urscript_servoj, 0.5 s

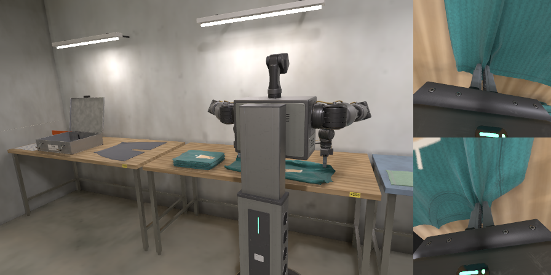R joints 87 16 -110 78 -69 3 -119, 564 -162 42, -3 0 -100, 100 3 -3, 5. L joints 91 45 -118 78 -64 7 -144, 548 436 41, -3 0 -100, -100 -3 3, 5. Torso joints 756. Base. Camera -1199 -413 646, 82 53 -23, 54 -84 -6
servoj([1.5172, 0.2840, -1.9253, 1.3667, -1.2080, 0.0463, -2.0754]) # right
rq_move(244) # right
servoj([1.5796, 0.7870, -2.0657, 1.3592, -1.1148, 0.1209, -2.5216]) # left
rq_move(243) # left
set_torso([0.756])
set_base([0.000, 0.000, 0.0000])

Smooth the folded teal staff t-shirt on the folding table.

servoj([1.6314, 0.3336, -1.9565, 1.5734, -1.2295, 0.1237, -1.9341]) # right
rq_move(241) # right
servoj([1.6784, 0.8688, -2.0445, 1.5488, -1.2343, 0.1237, -2.4346]) # left
rq_move(240) # left
set_torso([0.759])
set_base([0.000, 0.000, 0.0001])
